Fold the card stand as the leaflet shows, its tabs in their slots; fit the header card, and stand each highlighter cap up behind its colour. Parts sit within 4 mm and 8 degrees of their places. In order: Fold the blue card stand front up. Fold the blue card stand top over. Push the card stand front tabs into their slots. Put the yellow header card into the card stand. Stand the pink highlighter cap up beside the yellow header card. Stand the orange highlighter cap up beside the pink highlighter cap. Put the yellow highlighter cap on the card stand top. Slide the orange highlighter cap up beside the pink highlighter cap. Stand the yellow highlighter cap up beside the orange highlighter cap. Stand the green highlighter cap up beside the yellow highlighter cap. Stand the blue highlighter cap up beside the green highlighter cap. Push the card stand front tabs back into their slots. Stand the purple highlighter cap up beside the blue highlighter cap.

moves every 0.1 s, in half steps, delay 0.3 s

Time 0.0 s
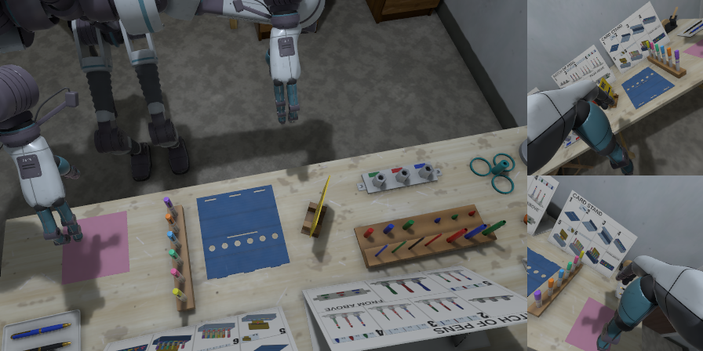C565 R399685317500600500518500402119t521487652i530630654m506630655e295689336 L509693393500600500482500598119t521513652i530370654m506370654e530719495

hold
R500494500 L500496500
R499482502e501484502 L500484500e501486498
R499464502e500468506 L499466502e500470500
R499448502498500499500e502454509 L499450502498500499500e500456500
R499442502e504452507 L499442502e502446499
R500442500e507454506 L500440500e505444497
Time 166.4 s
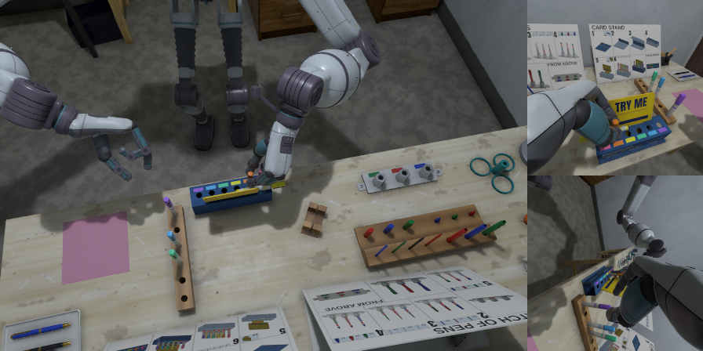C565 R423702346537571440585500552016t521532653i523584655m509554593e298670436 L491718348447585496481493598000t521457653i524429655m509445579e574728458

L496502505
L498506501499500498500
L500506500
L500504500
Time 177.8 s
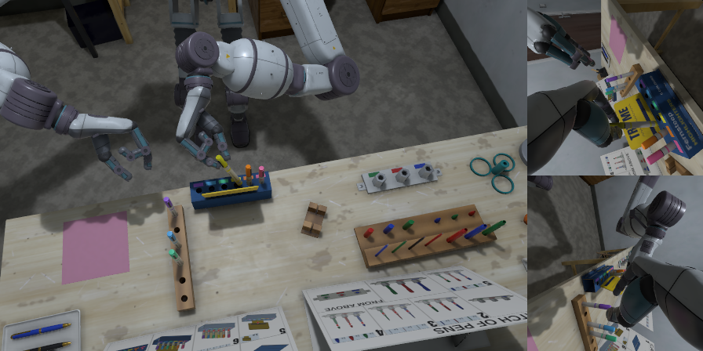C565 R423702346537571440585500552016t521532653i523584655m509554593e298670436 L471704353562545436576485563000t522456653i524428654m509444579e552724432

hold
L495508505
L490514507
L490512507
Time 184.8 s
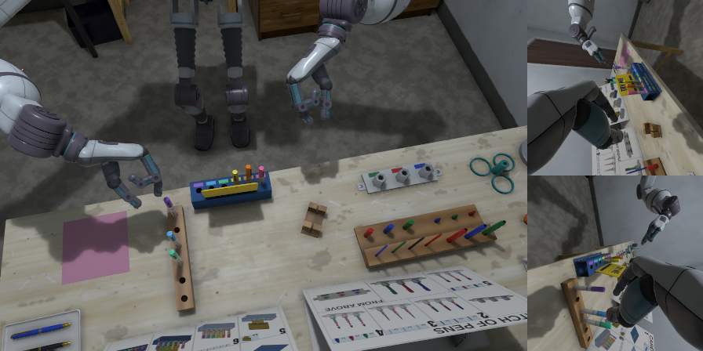C565 R431702328536571439586500551016t521532653i523584655m509554593e310671423 L531688375526567430593503537008t522462654i523422655m509446593e612686500

R541502422499504502500 L621474512499514496500
R535510435 L598480507499512498500
R523518455 L570484503499508498500
R510520478498502499500 L539490503
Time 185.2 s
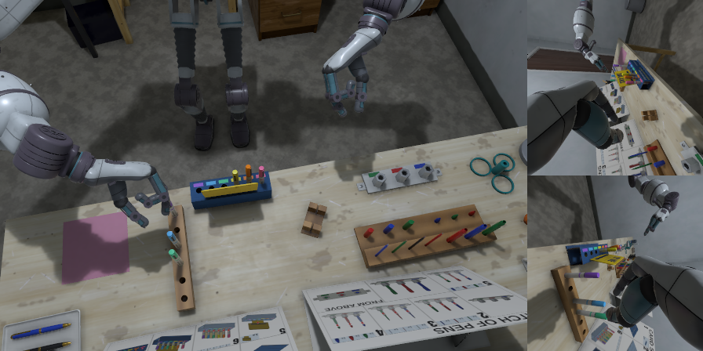C565 R437702315535571439587499549016t521532653i523584655m509554593e319672415 L553683377521565427596501528008t522462654i523422655m509446593e607698510

R500510492 L514496502
hold
L500500500
R502500501
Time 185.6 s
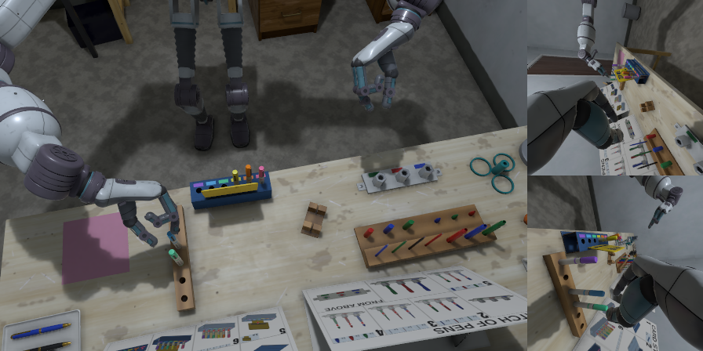C565 R441705307534571438588500548016t521532653i523584655m509554593e328674409 L565680377517564425597501523008t522462654i523422655m509446593e605702513

hold
hold
R504508495e502498499
R508522486e512504493
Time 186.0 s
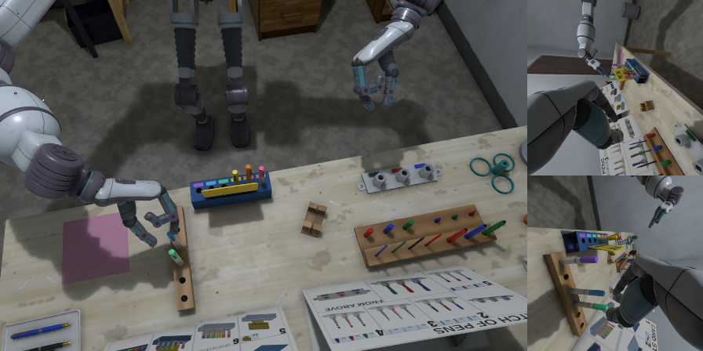C565 R441705307534571438588500548016t521532653i523584655m509554593e328674409 L565680378518564425597500523008t522462654i523422655m509446593e605701513

R512536479e524514488
R516546473e528520489
R514542473
R513536477
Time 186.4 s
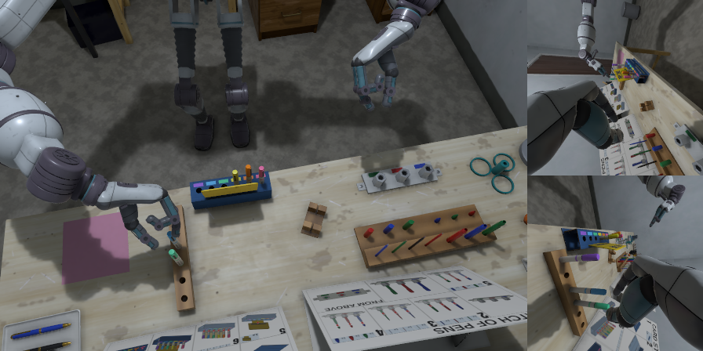C565 R442708306534571438588500548016t521532653i523584655m509554593e329674408 L565680378518564425597500524008t522462654i523422655m509446593e606701513

R506524485
R504512495
hold
hold
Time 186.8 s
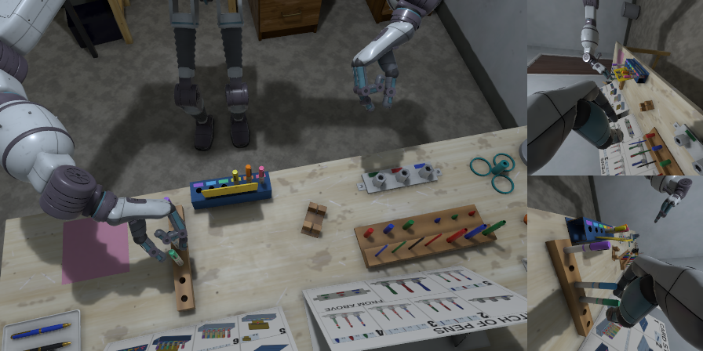C565 R445716300534571438588500548016t521532653i523584655m509554593e335678406 L565680377518564425597500524008t522462654i523422655m509446593e606701513

hold
Rt500503500i500498500
Rt500506500i500495500
Rt500506500
Rt500505500i501495500
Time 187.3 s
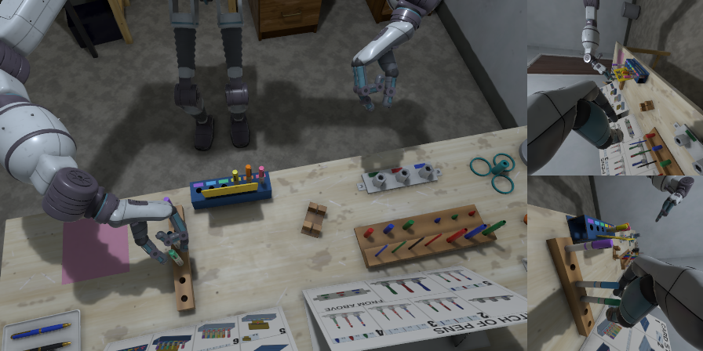C565 R445716300534571438588500548016t521532653i523584655m509554593e336679406 L565680378518564425597500524008t522462654i523422655m509446593e605701513

Rt500505500i501495500
Rt500505500i501495500
Rt500505500i500495500
Rt500505500i500495500
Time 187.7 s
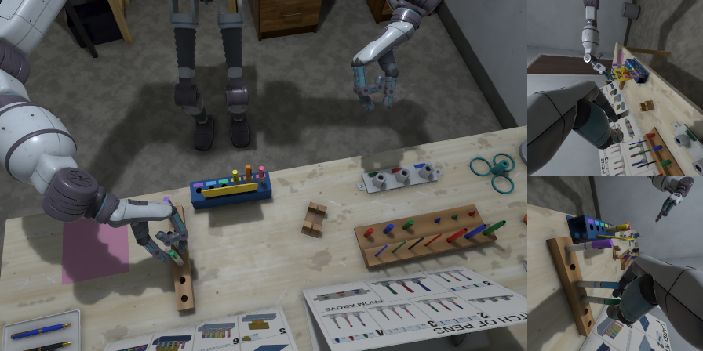C565 R445716300534571438588500548008t522539653i523579655m509554593e336679406 L565680378518564425597500524008t522462654i523422655m509446593e605701513

Rt500505498i500495498
Rt501515495i502485495m500500497
Rt502524490i504477490m500499496
Rt503526490i505475490m500499496
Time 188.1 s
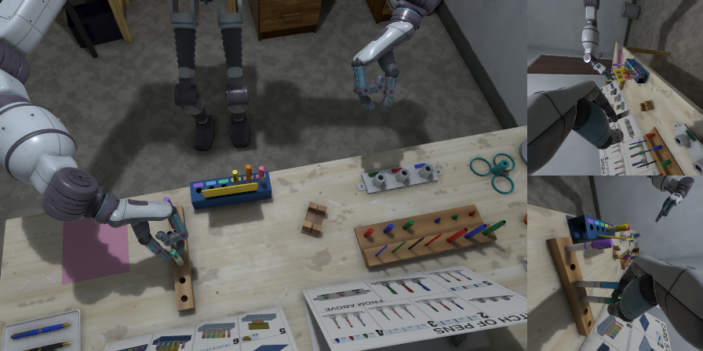C565 R445716300534571438588500548001t521543654i524574655m509554593e336679406 L565680378518564425597500524008t522462654i523422655m509446593e605701513

Rt503526490i505474489m500500496
Rm500500496
Rm500500496
Rm500500496
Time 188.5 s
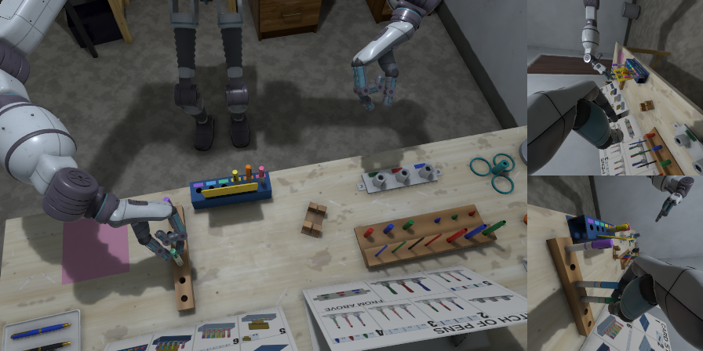C565 R445716300534571438588500548000t521545653i525573655m509553589e336679406 L565680378518564425597500524008t522462654i523422655m509446593e605701513

R499496498
R499480498t504526490m500500496
R502458499
R516440502e500466492
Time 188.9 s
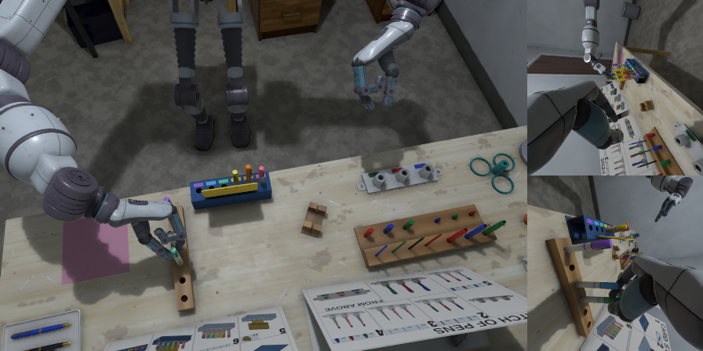C565 R445716300534571438588500548000t522545653i531572655m509554584e336679406 L565680378518564425597500524008t522462654i523422655m509446593e605701513

R526434518t504526490m500502498e498460491
R532438547498500501500e481460501
R529456581497500503500t509524491i497475489
R515478615495500503500
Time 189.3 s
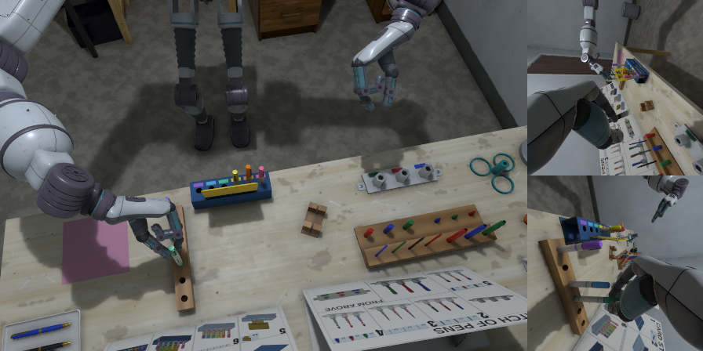C565 R446710300534571438588500548000t522545653i531572655m509554580e336676405 L565680377518564425597500524008t522462654i523422655m509446593e605701513

R499494633495500503500t511524490e422484546
R493500641495498503500t510525490i503475490e421480550
R497498641495498503500
R502502640495498505500
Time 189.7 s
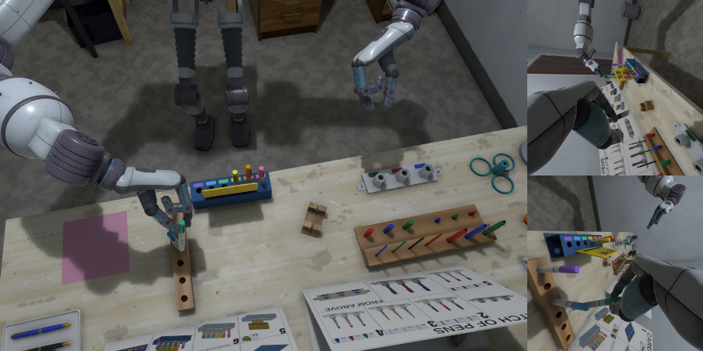C565 R452700314532570436588503547000t519546653i525573655m509556579e329669407 L565680377518564425597500524008t522462654i523422655m509446593e605702513

R522504627493498509500
R563508601487498515500t504525490i505475490e520482481
R601510570482498518500e568484444
R617512533482498518500e596492427
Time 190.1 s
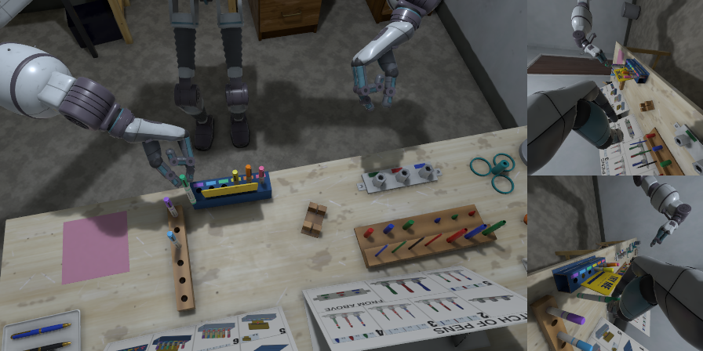C565 R451700342530568433588507547000t525545653i524573655m509556579e315666417 L565680378518564425597500523008t522462654i523422655m509446593e605702513

R604514509487500515500t502525490i502474489e598500434
R574510494491500510500
R545502494495500505500
R518502497
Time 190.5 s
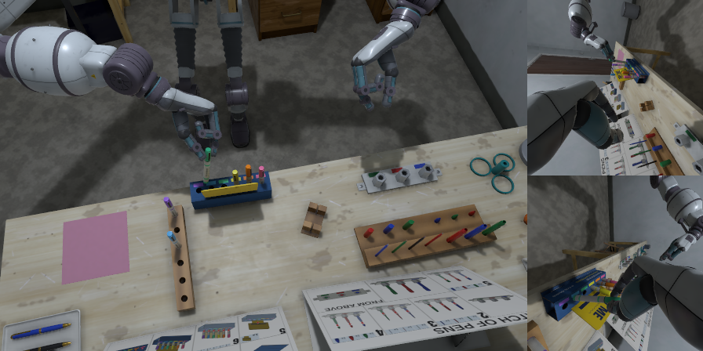C565 R467701357524563426586521546000t525546653i528573655m509556579e324664410 L565680378518564425597500524008t522462654i523422655m509446593e606701513

R504500499
hold
hold
R492504498
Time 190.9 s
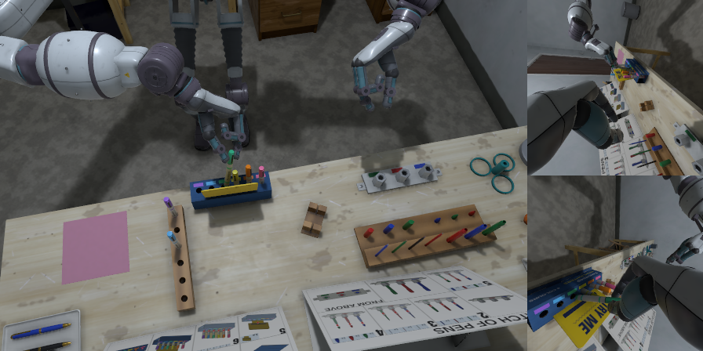C565 R478703356521561423585528545000t523546653i524573655m509556579e336664403 L565680378518564425597500524008t522462654i523422655m509446593e605701513

R486508498
R486506498
hold
R498500499
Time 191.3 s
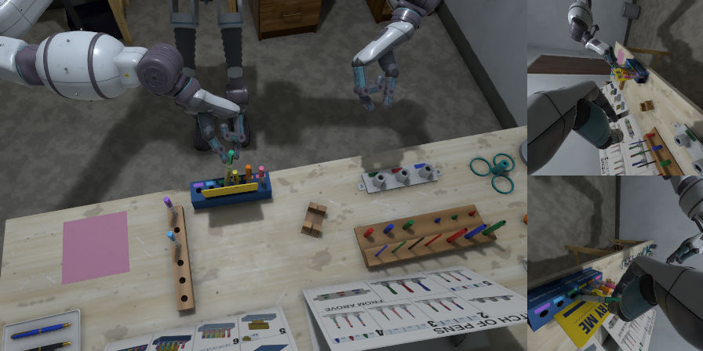C565 R477703356521561423585528545000t523546653i524573655m509556579e335664403 L565680378518564425597500524008t522462654i523422655m509446593e605701513

hold
hold
hold
R500502500
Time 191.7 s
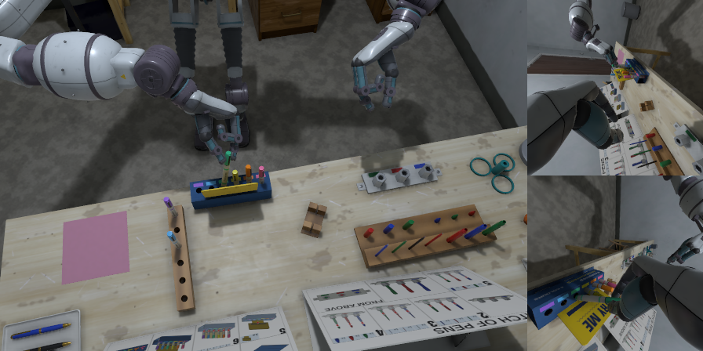C565 R476704356521561423585527545000t523546653i524573655m509556579e334665404 L565680378518564425597500524008t522462654i523422655m509446593e605701513

R500504500
R499506502
R499508502
R501508502
R501508502t503524491
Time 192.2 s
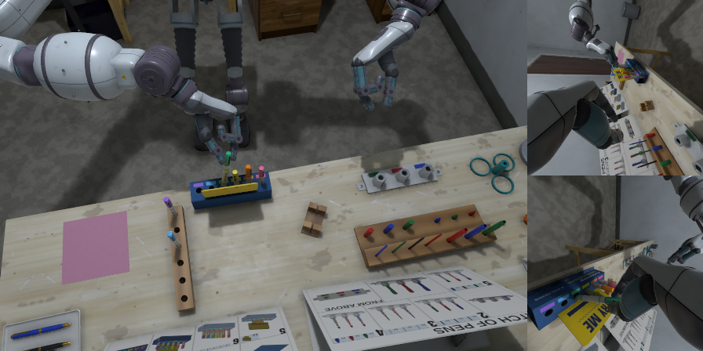C565 R476704356521561423585527545000t523546653i524573655m509556579e334665404 L565680378518564425597500524008t522462654i523422655m509446593e605701513

R501508502
R499510502
R498500499
R499498498
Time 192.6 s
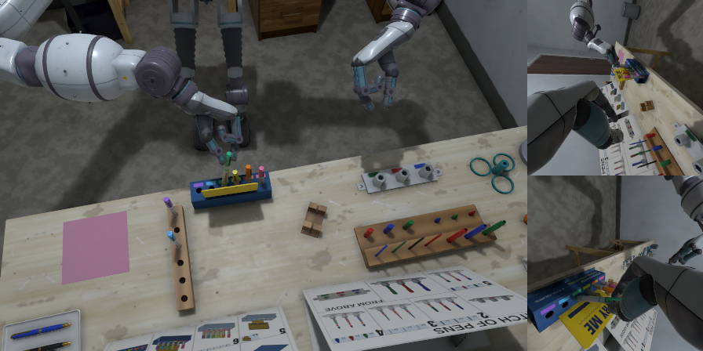C565 R476706357521561423585528545000t523546653i524573655m509556579e334666404 L565680378518564425597500524008t522462654i523422655m509446593e605701513

hold
hold
hold
hold
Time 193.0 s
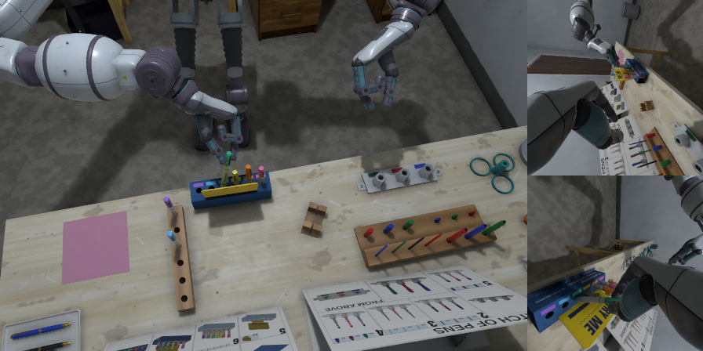C565 R476706357521561423585527545000t522545653i524573655m509556579e334666404 L565680378518564425597500524008t522462654i523422655m509446593e605701513

R498500499
R498496499
R500494500
hold
R504500501
R503504503
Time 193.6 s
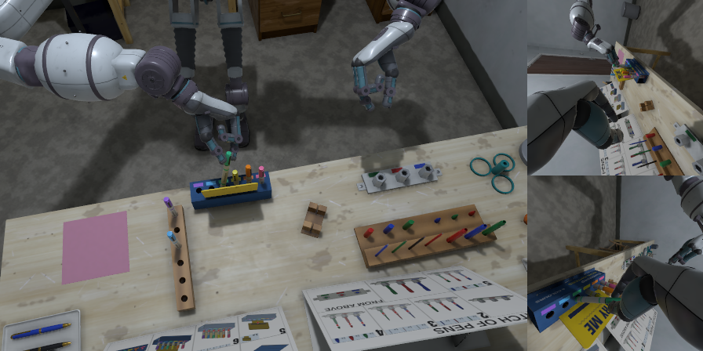C565 R476705357521561423585527545000t522545653i524573655m509556579e334666404 L565680378518564425597500524008t522462654i523422655m509446593e605701513

R503506503
R503508505
R501508502
R501508502
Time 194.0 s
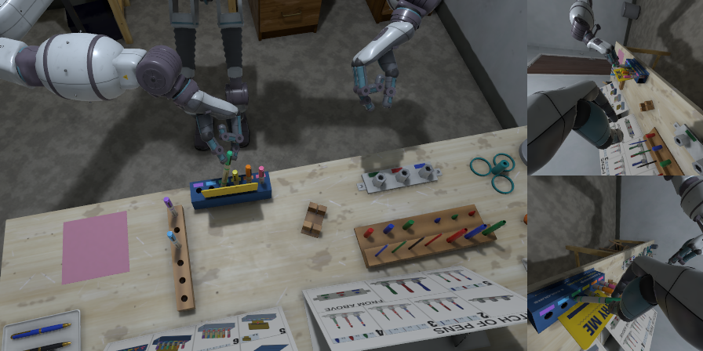C565 R477705357521561423585528545000t522545653i524573655m509556579e334666404 L565680378518564425597500524008t522462654i523422655m509446593e605701513

R500506500
hold
R500502500
R500502500
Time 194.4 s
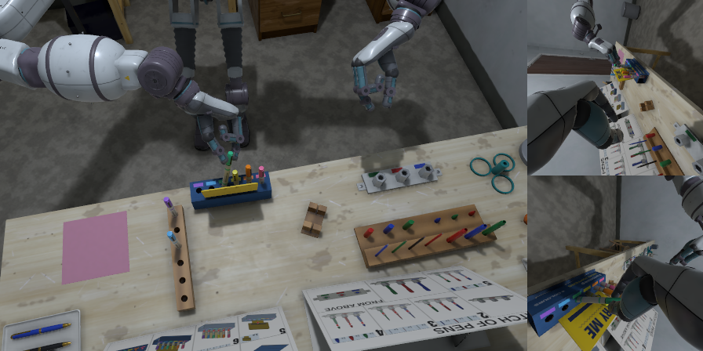C565 R477707358521561423585527545000t522545653i524573655m509556579e334667404 L565680378518564425597500524008t522462654i523422655m509446593e605701513

hold
hold
R494502492507500496500
R487502480515500490500
R480504469523500486500
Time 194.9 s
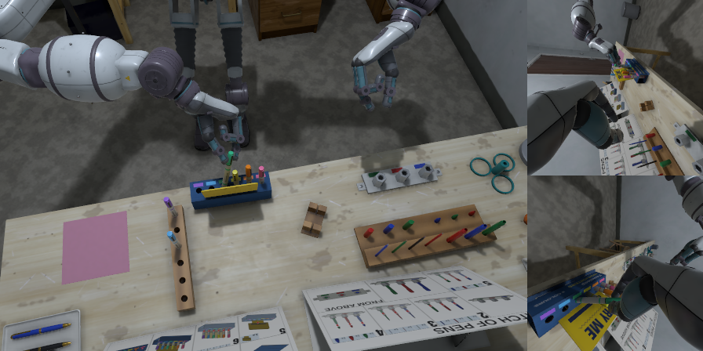C565 R477707358521561423585527545000t522545653i524573655m509556579e334667404 L565680378518564425597500524008t522462654i523422655m509446593e605701513

R478508467526500482500
R482512468526500480500
R483520472524500480500
R487528480518500487500
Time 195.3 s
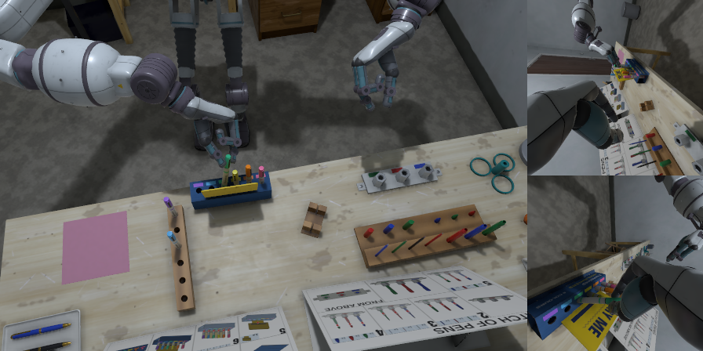C565 R475708355524566429586519547000t522545653i524573655m509556579e332668406 L565680378518564425597500524008t522462654i523422655m509446593e605701513

R493530488510500493500
R499532496505500497500e499514504
R500530500
R500520500
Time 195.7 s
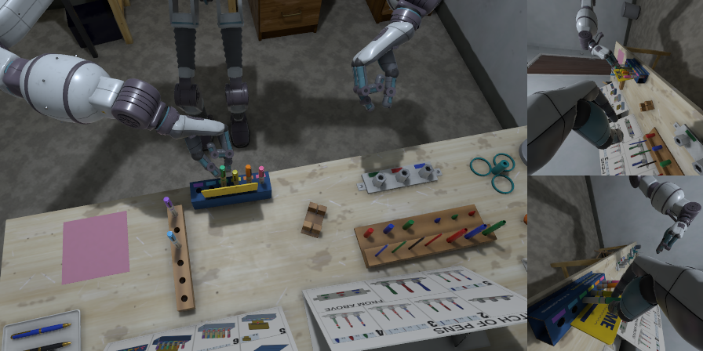C565 R472712350533573441587500549000t522545653i524573655m509556579e328673409 L565680378518564425597500524008t522462654i523422655m509446593e605701513

hold
hold
hold
R500502500t503516495i503482494
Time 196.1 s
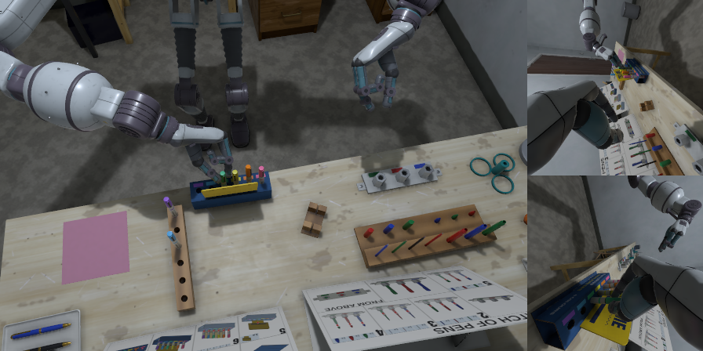C565 R472717349534574442587498549000t522545653i524573655m509556579e328675409 L565680378518564425597500524008t522462654i523422655m509446593e605701513

Rt501504499i501496499
Rt500499500i500501500
hold
Ri499500500
Rt501500500i500501500
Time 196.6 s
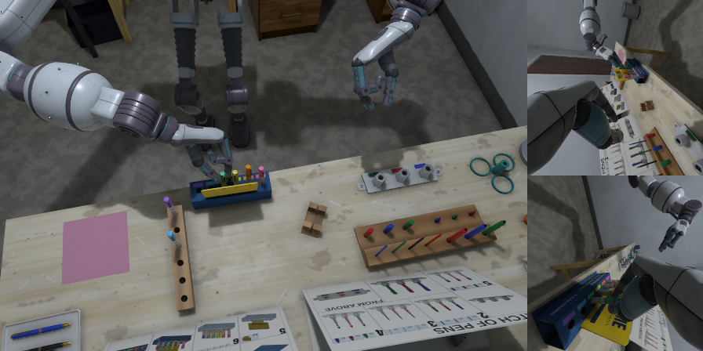C565 R472717349534574442587498549000t522545653i525574655m509556579e328675409 L565680378518564425597500524008t522462654i523422655m509446593e605701513

Rt501497500i500503500
Rt501496499i500503499
hold
Rt499497500i499500500m500499506
Rm500498509
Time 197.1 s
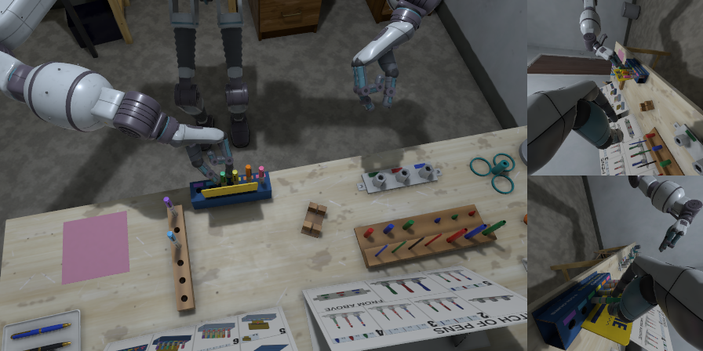C565 R472718349534574442587498549004t522542653i524577655m509556579e328675409 L565680378518564425597500524008t522462654i523422655m509446593e605701513

Rm500499506
R498496501m500500503
R495484509m500500503
R487468517
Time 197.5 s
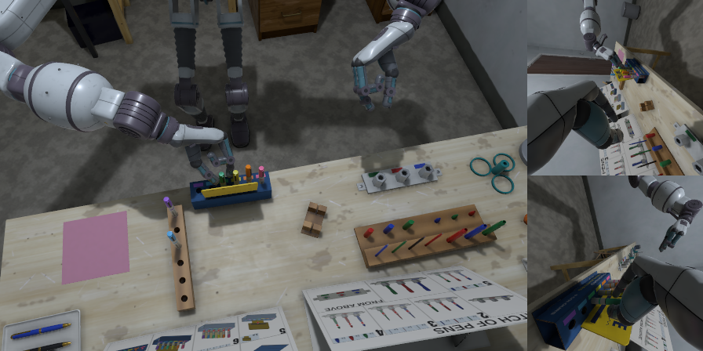C565 R472718349534574442587498549008t521538653i523578655m509554586e328675409 L565680378518564425597500524008t522462654i523422655m509446593e605701513

R474454524m500500503
R454448522m500500503
R424452512e437472540
R399462490m500501502e427478552
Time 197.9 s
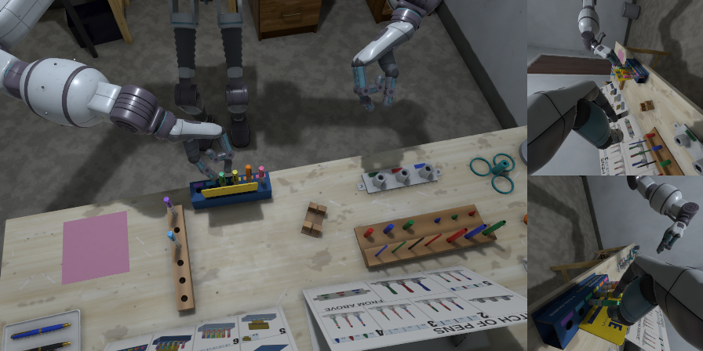C565 R470713352534574442587498549008t521538653i523578655m509554589e327674410 L565680377518564425597500524008t522462654i523422655m509446593e605701513

R392474455500500500500m500501502e441486546
R407488424498500499500e467500528
R437498395496500499500e499508502
R459506382496502501500e524512482
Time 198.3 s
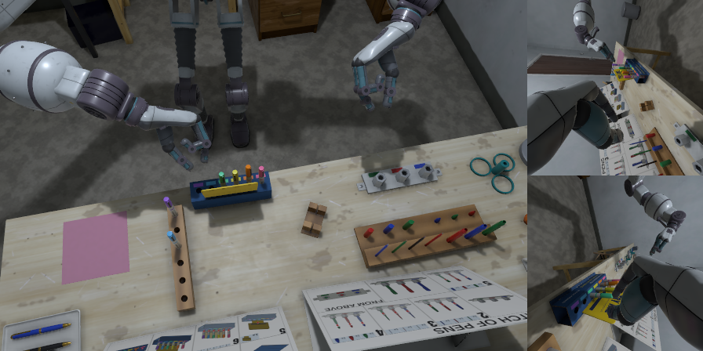C565 R454704353534574442587498548008t521538653i523578655m509554592e316669417 L565680378518564425597501523008t522462654i523422655m509446593e605701513

R474506387496502501500e535512473
R480506403496502501500e534510474
R483504427496502501500e526508480
R489502451e518504487
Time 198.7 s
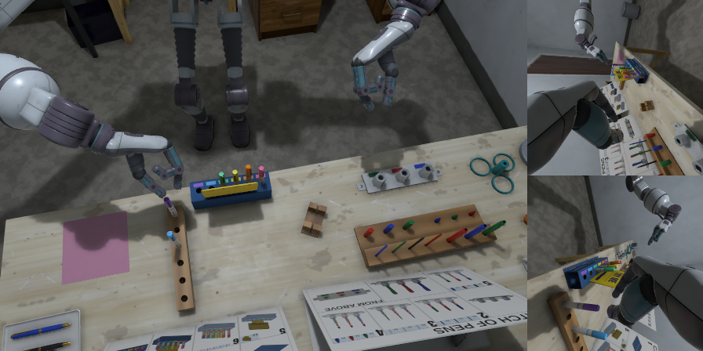C565 R442704332534572440587499548008t521538653i523578655m509555593e314670419 L565680378518564425597500524008t522462654i523422655m509446593e605701513

R494504476e508502494
Re502498499
hold
R499500502498500499500
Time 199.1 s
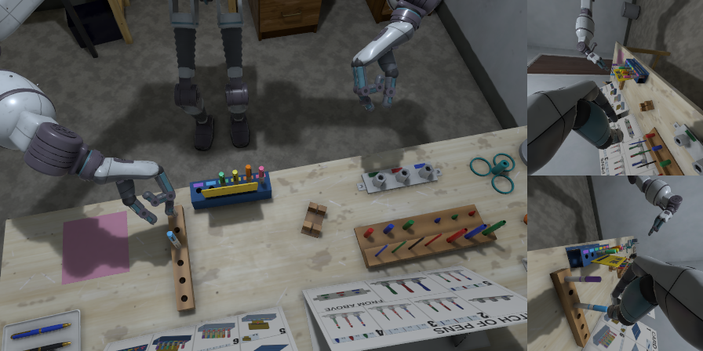C565 R439705319534571439588500548008t521538653i523578655m509555593e319672415 L565680378518564425597500524008t522462654i523422655m509446593e605701513

hold
R500500500
hold
hold
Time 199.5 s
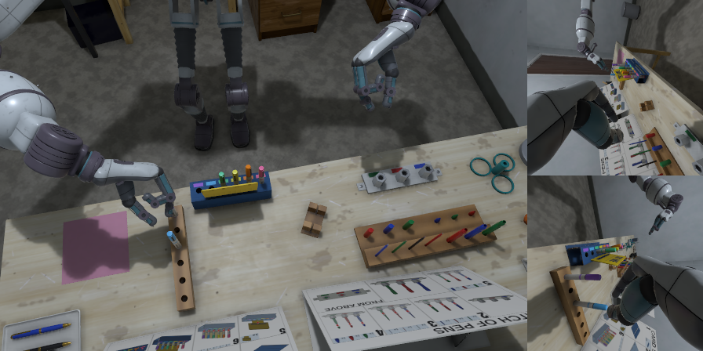C565 R439705318534571438588500548008t521538653i523578655m509555593e320672415 L565680378518564425597500524008t522462654i523422655m509446593e605701513

R505514491t500497500i500503500
R511530482t500494500i499506500
R515546475
R514546473
R513542475
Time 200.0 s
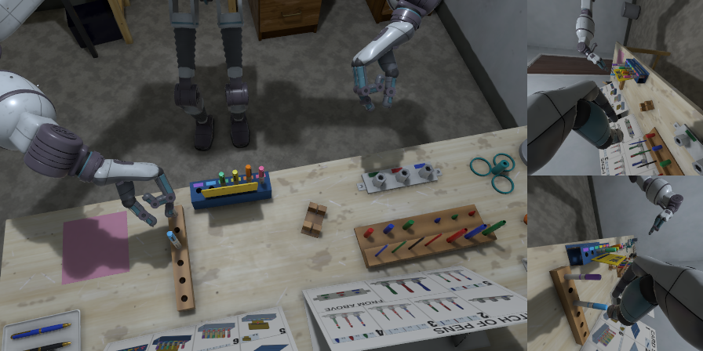C565 R439705318534571438588500548009t521537653i523578655m509555593e320673414 L565680378518564425597500524008t522462654i523422655m509446593e605701513

R512534480e520510489
R508520488
hold
hold
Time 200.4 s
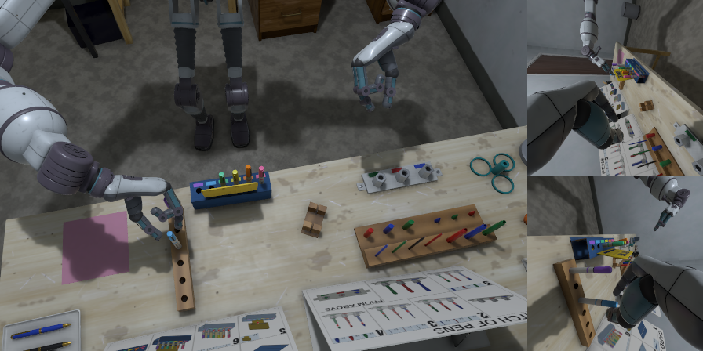C565 R442714313534571438588500548016t521532653i523584655m509555593e326678412 L565680377518564425597500524008t522462654i523422655m509446593e605701513

hold
Rt500503500i500496500
Rt500505500i501494500
Ri501494500
